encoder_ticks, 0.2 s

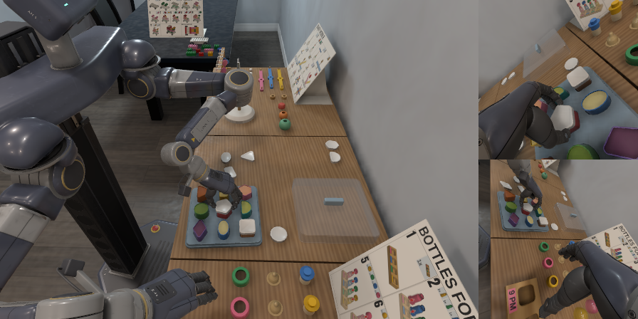R joints 85 78 -64 94 109 -93 -48, 400 -361 212, 0 0 -100, 50 86 0, 96, tips 15 -12 123, 21 106 124, 4 106 125, -13 107 122, -28 104 102. L joints 6 84 -106 112 46 -98 124, 385 -2 59, 2 -1 -100, -97 -24 -2, 45, tips 14 -16 124, 24 -75 125, 6 -75 125, -10 -43 56, -22 -42 51. Torso joints 492. Camera 564 -514 759, -17 71 -68, 97 22 -2
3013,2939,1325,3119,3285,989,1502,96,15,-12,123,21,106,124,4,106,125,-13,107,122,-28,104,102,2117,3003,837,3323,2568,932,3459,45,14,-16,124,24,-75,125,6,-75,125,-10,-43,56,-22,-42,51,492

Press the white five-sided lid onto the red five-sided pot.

3013,2939,1325,3119,3285,989,1502,96,15,-12,123,21,106,124,4,106,125,-13,107,122,-28,104,102,2117,3002,835,3322,2566,934,3459,30,16,-34,121,23,-66,124,6,-67,123,-10,-43,55,-21,-41,51,492
